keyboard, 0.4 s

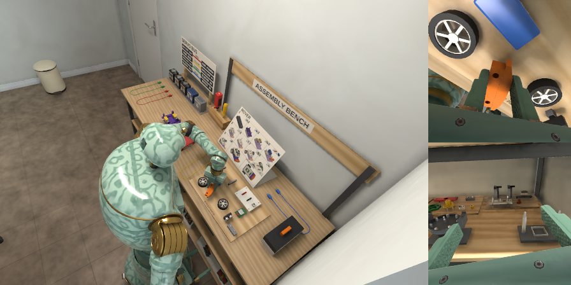R 56 1299 351, 82 7 56, 56 -19 -80, 110. L 91 1122 682, -9 97 -20, 91 0 -42, 30. Base. Camera 2033, 7 74 67, 100 -9 0

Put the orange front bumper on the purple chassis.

L> d11 r38 w78 i5 e3 l8 x11
